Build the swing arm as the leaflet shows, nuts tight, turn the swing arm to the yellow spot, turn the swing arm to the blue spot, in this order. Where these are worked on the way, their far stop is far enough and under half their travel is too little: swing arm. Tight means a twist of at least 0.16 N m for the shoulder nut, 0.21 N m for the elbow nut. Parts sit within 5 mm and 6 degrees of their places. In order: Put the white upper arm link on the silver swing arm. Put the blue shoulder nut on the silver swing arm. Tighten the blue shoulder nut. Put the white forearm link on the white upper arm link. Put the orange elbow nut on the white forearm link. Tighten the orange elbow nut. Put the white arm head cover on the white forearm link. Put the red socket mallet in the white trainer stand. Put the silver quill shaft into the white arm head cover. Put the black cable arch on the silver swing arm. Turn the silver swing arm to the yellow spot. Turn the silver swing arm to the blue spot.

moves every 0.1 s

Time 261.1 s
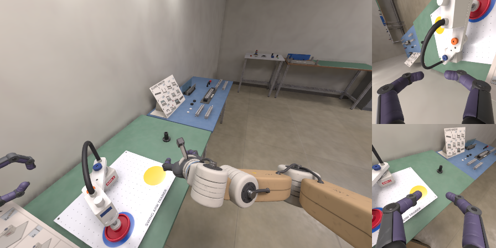C536 R492597335468554578590491543050t500466646i500533647e574587300 L395584307534560572461579453038t500527630i500473631e361539196

B473490540
B484494524
hold
hold
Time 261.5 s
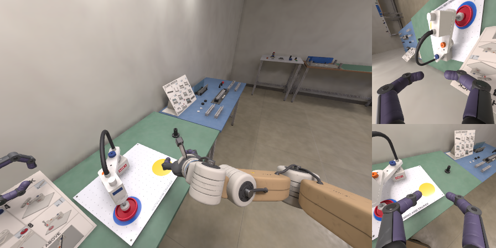C536 R491597337468554578590491543050t500466646i500533647e573588303 L394584309533560573460579453038t500527630i500473631e358541205

hold
hold
hold
hold
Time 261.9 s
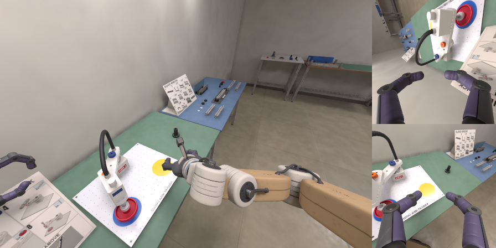C536 R492597336468554578590491543050t500466646i500533647e574588302 L395584308533560573460579453038t500527630i500473631e359540203

hold
hold
hold
R500499498
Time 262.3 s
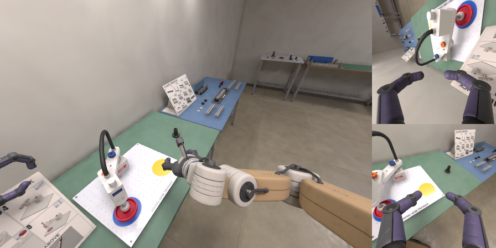C536 R492597336468554578590491543050t500466646i500533647e574588302 L395584308533560573461579453038t500527630i500473631e359540203

R495499494501498501500
R487499490501496502500
R478499486501493503500
R471500484501490503500
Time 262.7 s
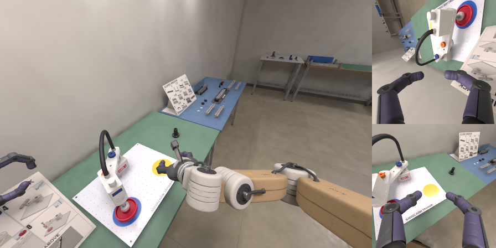C536 R485597333462552576587493548050t500466646i500533647e571587303 L394584308533560573460579453038t500527630i500473631e358540203

R464500480502487504500
R460500477502485505500
R459499475502484505500
R459497474501484505500
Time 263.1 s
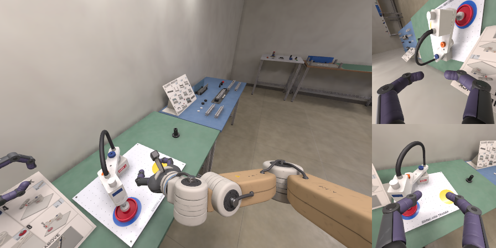C536 R470597325447548570578495562050t500466646i500533647e564585304 L395584308533560573460579453038t500527630i500473631e359540203

R462496475500484505500
R467497477500485505500
R473497481501488504500e488513487
R478498486501490503500e489512488
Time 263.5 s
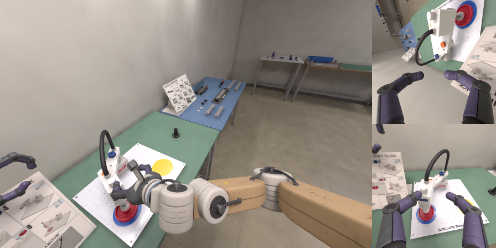C536 R452596314429543556562499579050t500466646i500533647e557589300 L395584308533560573460579453038t500527630i500473631e359540203

R482501492500493502500
R488503497
R494502499500499501500
hold
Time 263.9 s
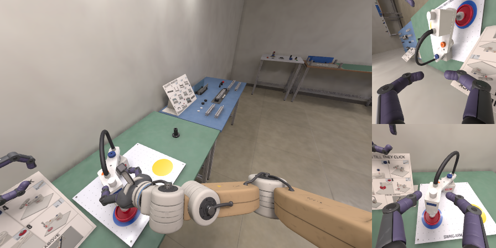C536 R446597312425542551557500582050t500466646i500533647e554591298 L395584308533560573460579453038t500527630i500473631e359540203

hold
hold
R497505503
R491512506
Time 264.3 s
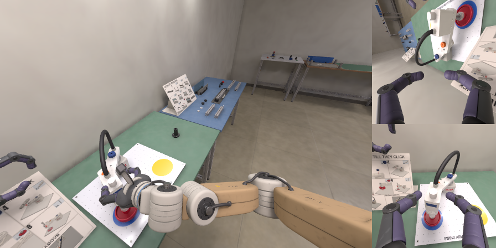C536 R445598313425542551556500583050t500466646i500533647e553591298 L395584308533560573460579453038t500527630i500473631e359540203

R489516508
R490517507e493497500
R491515506
R493512505
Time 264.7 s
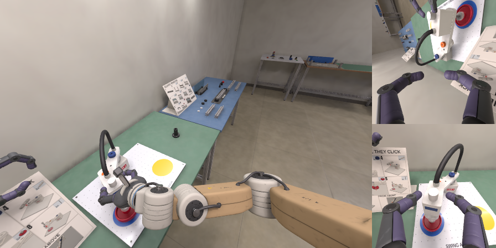C536 R440606317425542551557500582050t500466646i500533647e551590298 L395584308533560573460579453038t500527630i500473631e359540203

R495508503
R497505502
R499502501
hold
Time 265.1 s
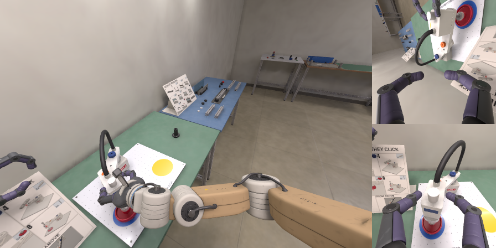C536 R438609318425542551556500583050t500466646i500533647e549590297 L395584308533560573460579453038t500527630i500473631e359540203

R502499499
hold
Rt500505500i500495500
hold
Rt500505500i500495500
R501498499t500505500i500495500
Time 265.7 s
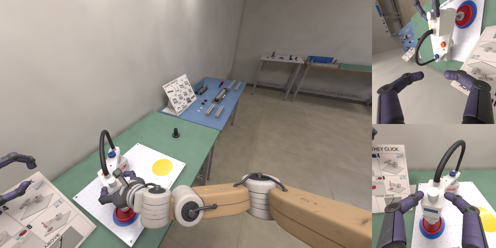C536 R438609318425542551556500583041t500471646i500529647e550590297 L395584308533560573460579453038t500527630i500473631e359540203

Rt500505500i500495500
Rt500505500i500495500
R501499499t500505500i500495500
Rt500505500i500495500
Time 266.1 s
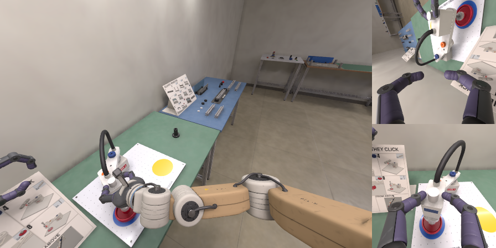C536 R438609318425542551556500583030t500477646i500523647e549590297 L395584308533560573460579453038t500527630i500473631e359540203

Rt500505500i500495500
R502500499t500505500i500495500
Rt500499500i500495500
R501499499t500499500i500498500
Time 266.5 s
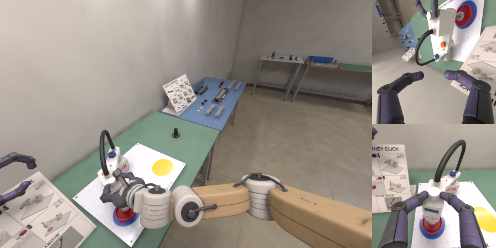C536 R438609318425542551556500583022t500480646i500518647e550590297 L395584308533560573460579453038t500527630i500473631e359540203

Rt500505498i500494498
Rt500511497i500490496
Rt500513496i500484494
Rt500511496i500484494
Rt500511496i500483493
hold
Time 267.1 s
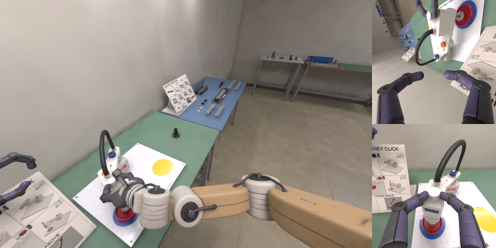C536 R438609318425542551556500583018t500482646i500517646e549590297 L395584308533560573460579453038t500527630i500473631e359540203

R507499502500499500500
R513499505
R518499510500498500500e518500506
R522500515500498500500
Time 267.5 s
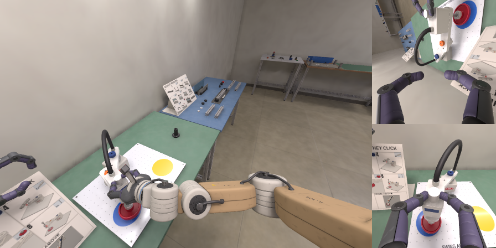C536 R443609321424542549555500584018t500482646i500517646e554590298 L395584308533560573460579453038t500527630i500473631e359540204

R525500520500497500500
R528500524500496500500e529496507
R530500529500496500500
R532500534500496500500
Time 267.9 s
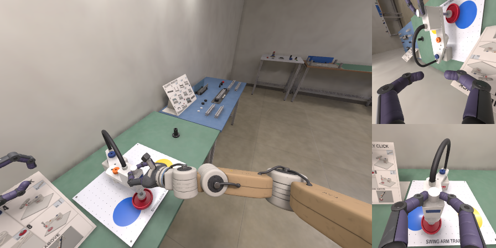C536 R454609332421542545550500587018t500482646i500517646e567589301 L395584308533560573460579453038t500527630i500473631e359540203

R531501538500496500500e527485510
R528501541500496499500
R524500542500496499500i500485494
R520499543500495499500
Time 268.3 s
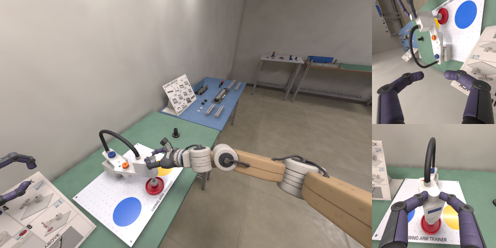C536 R463609346419542541545500589018t500481646i500516646e576583305 L395584308533560573460579453038t500527630i500473631e358540203

R514498543500496500500
R509498541500496500500
R506498536500497500500e487483511
R505499530501498500500
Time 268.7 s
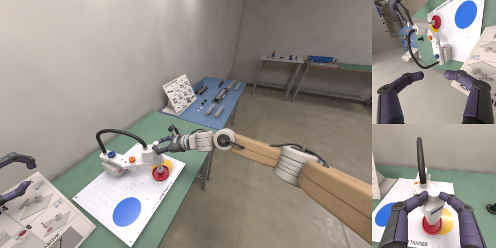C536 R468609365416542536539501592018t500482646i500517646e574576309 L394584308533560573460579453038t500527630i500473631e358540203

R503498523501498500500
R502498518500498500500
R501498515
R502499513
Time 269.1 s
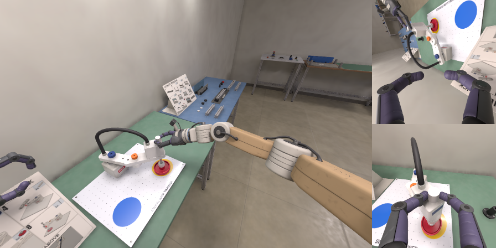C536 R468609373415542533537501593018t500482646i500517646e568572311 L395584308533560573460579453038t500527630i500473631e359540203

R502499509500499499500
R501500506
R501500503
hold
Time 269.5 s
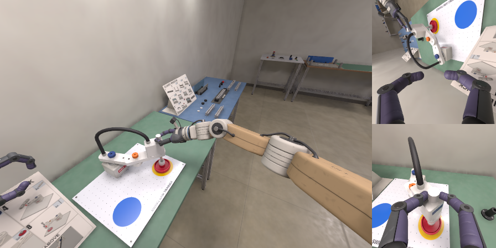C536 R468609376415542532536501593018t500482646i500517646e565570312 L395584308533560573460579453038t500527630i500473631e359540203

hold
hold
hold
R502500493501501500500
R502500486
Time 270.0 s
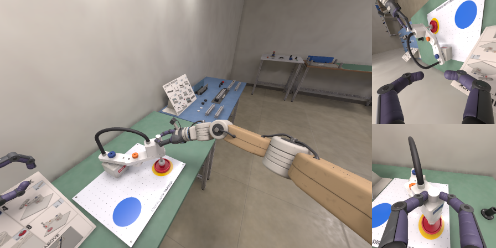C536 R468609374416542533537500593018t500482646i500517646e566571312 L395584308534560573461579453038t500527630i500473631e359540203

R502499479500502500500
R501499473499502500500
R499500466500503501500e516513493
R496500460500503501500
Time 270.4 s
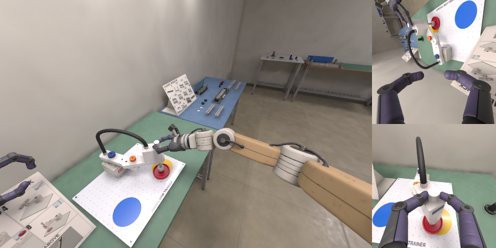C536 R468609365417542536540500592018t500482646i500517646e574576309 L395584308534560573460579453038t500527630i500473631e359540203

R493500456500504500500
R489500453500504500500
R485500453499504500500
R481500453499504500500i500485495e488515491
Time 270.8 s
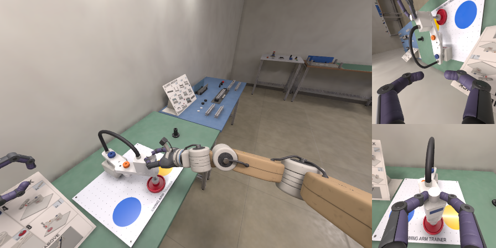C536 R462609344420542542547500588018t500482646i500518646e575584305 L394584308533560573460579453038t500527630i500473631e358540203

R477500456500504500500
R474499458500504500500
R473499463500504501500
R473499467500503501500e470509492
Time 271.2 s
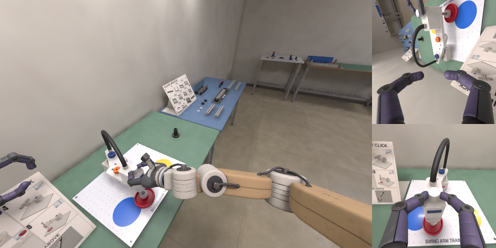C536 R451609329422542547552500586018t500483646i500518646e566590300 L394584308533560573460579453038t500527630i500473631e358540203

R475499472500503500500
R477499477500503500500
R481499481
R484499485500502500500
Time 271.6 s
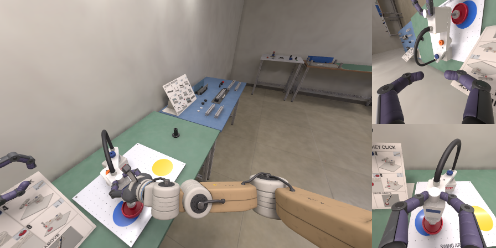C536 R442609320424542550555500584018t500483646i500518646e555591298 L395584308533560573460579453038t500527630i500473631e359540203

R487498489e482497497
R489498492500501501500
R492498494500501501500
R495498495
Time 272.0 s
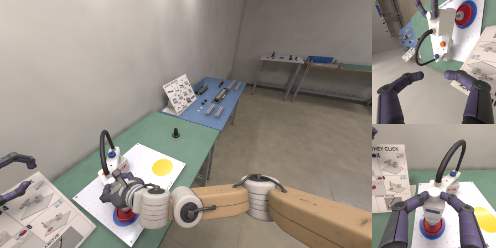C536 R437609317425542551557500582018t500483646i500518646e549591297 L395584308533560573460579453038t500527630i500473631e359540203

hold
Ri500483494
R503498500
R504498500
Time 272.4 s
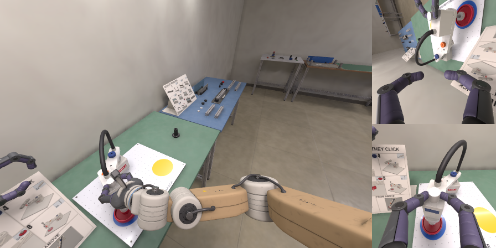C536 R437609317425542551557500582018t500483646i500518646e548591296 L395584308533560573460579453038t500527630i500473631e359540203

R504498500
R503498501
R503499500
R503500500
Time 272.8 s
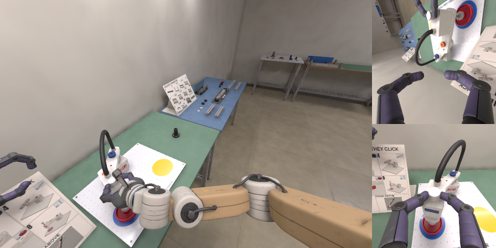C536 R438609318425542551557500582018t500483646i500518646e549591296 L395584308533560573460579453038t500527630i500473631e359540203

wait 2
Rt500508497i500488496
Rt500503499i500496499
Rt500499500i500501500
Rt500497500i500503500
Rt500495500i500505500
Rt500483500i500517500
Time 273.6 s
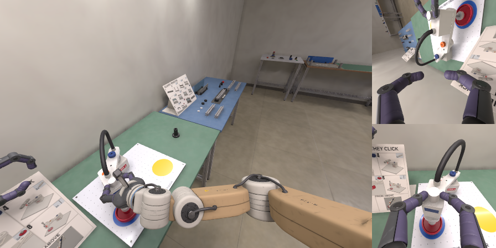C536 R438609318425542551557500582025t500479646i500520646e549591297 L395584308533560573460579453038t500527630i500473631e359540203

Rt500481500i500518500
Rt500486500
hold
Rt500499500
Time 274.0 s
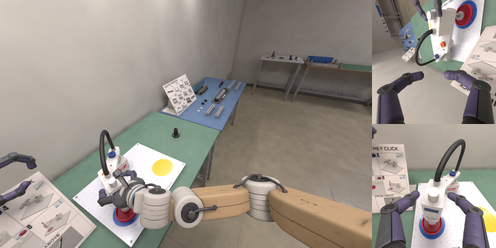C536 R438609318425542551557500582059t500461646i500537647e549591296 L395584308533560573460579453038t500527630i500473631e359540203

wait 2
R502498498
R507494495
R514490492
R520484488e512498505
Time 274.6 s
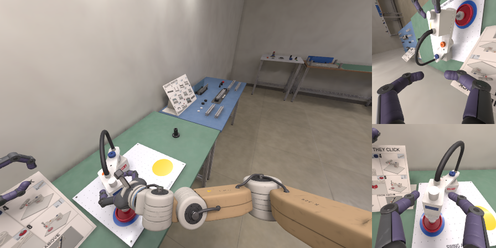C536 R441607316425542551557500582060t500461646i500538647e552591297 L395584308534560573461579453038t500527630i500473631e359540203

R524478485
R526473482
R526471480
R523473482
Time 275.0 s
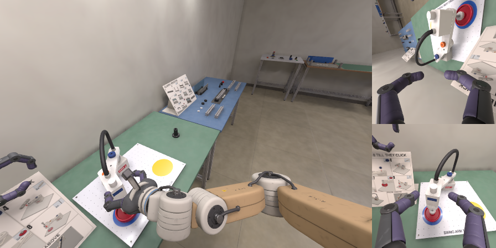C536 R450599310425542551556500583060t500461646i500538647e558591299 L395584308534560573460579453038t500527630i500473631e359540203

R520476485
R516481488
R513486491
R508492495
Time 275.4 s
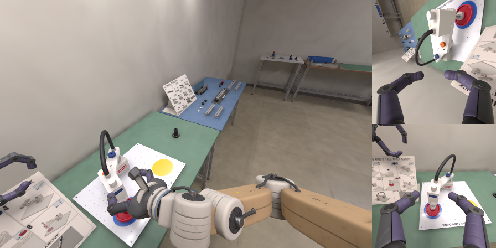C536 R457590304425542551556500583060t500461646i500538647e559592298 L395584308533560573460579453038t500527630i500473631e359540203

hold
hold
hold
hold
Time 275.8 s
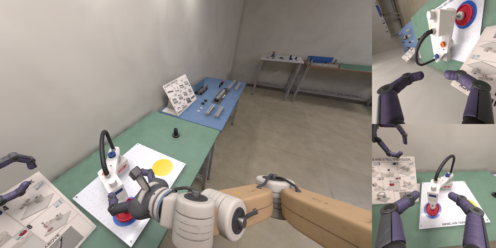C536 R458589304425542551557500582060t500461646i500538647e559592298 L395584308533560573460579453038t500527630i500473631e359540203

hold
hold
hold
hold
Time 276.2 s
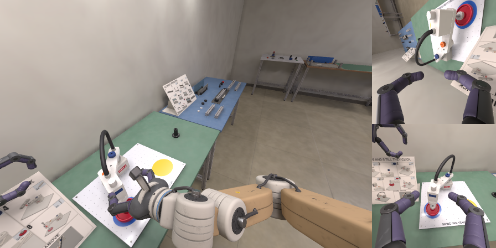C536 R458589304425542551557500582060t500461646i500538647e559592298 L395584308533560573460579453038t500527630i500473631e359540203

done
